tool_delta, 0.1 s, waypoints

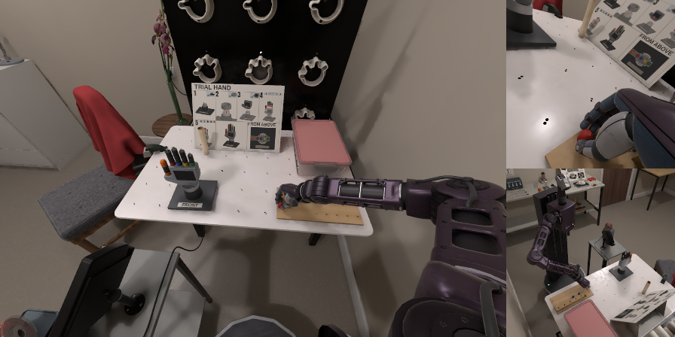R 99 585 388, -26 96 -11, -38 0 93, 14, tips 12 26 105, 20 51 106, 5 53 106, -8 34 56, -18 33 50. Base. Head -14 46. Camera 613, 0 72 70, 100 0 0

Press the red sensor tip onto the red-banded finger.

R500500500500499500486t500503500i500496499m500495500r500500499l500500500 B500501500 E503499
